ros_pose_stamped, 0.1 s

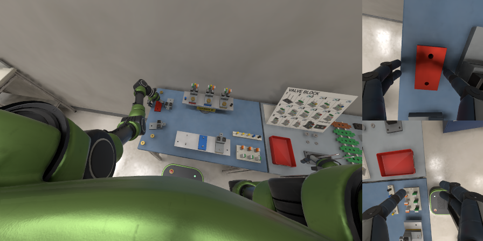R 240 -567 258, 8 -16 -98, -100 0 -8, 67, tips 0 -43 145, 12 42 146, -12 42 146. L 609 319 21, 0 0 -100, 9 -100 0, 85, tips 0 52 146, 12 -51 147, -12 -51 147. Base. Camera 94 11 884, 43 8 -90, 19 -98 0
right_pose: {position: {x: 0.2402, y: -0.5672, z: 0.2579}, orientation: {x: 0.704, y: -0.705, z: 0.083, w: 0.028}}
right_gripper: {position: 0.0672}
right_thumb: {thumb_x: 0.0000, thumb_y: -0.0426, thumb_z: 0.1452}
right_index: {index_x: 0.0115, index_y: 0.0417, index_z: 0.1462}
right_middle: {middle_x: -0.0115, middle_y: 0.0417, middle_z: 0.1463}
left_pose: {position: {x: 0.6091, y: 0.3190, z: 0.0214}, orientation: {x: -0.999, y: -0.045, z: -0.002, w: 0.001}}
left_gripper: {position: 0.0855}
left_thumb: {thumb_x: 0.0000, thumb_y: 0.0516, thumb_z: 0.1460}
left_index: {index_x: 0.0115, index_y: -0.0510, index_z: 0.1469}
left_middle: {middle_x: -0.0115, middle_y: -0.0510, middle_z: 0.1469}
base: {forward: 0.0000, left: 0.0000, turn_left: 0.000}

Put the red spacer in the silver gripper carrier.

right_pose: {position: {x: 0.2403, y: -0.5673, z: 0.2578}, orientation: {x: 0.704, y: -0.705, z: 0.083, w: 0.028}}
right_gripper: {position: 0.0676}
right_thumb: {thumb_x: 0.0000, thumb_y: -0.0424, thumb_z: 0.1447}
right_index: {index_x: 0.0115, index_y: 0.0425, index_z: 0.1462}
right_middle: {middle_x: -0.0115, middle_y: 0.0421, middle_z: 0.1464}
left_pose: {position: {x: 0.6080, y: 0.3184, z: 0.0181}, orientation: {x: -0.999, y: -0.045, z: -0.002, w: 0.001}}
left_gripper: {position: 0.0668}
left_thumb: {thumb_x: 0.0000, thumb_y: 0.0410, thumb_z: 0.1460}
left_index: {index_x: 0.0115, index_y: -0.0399, index_z: 0.1469}
left_middle: {middle_x: -0.0115, middle_y: -0.0399, middle_z: 0.1469}
base: {forward: 0.0000, left: -0.0001, turn_left: 0.000}
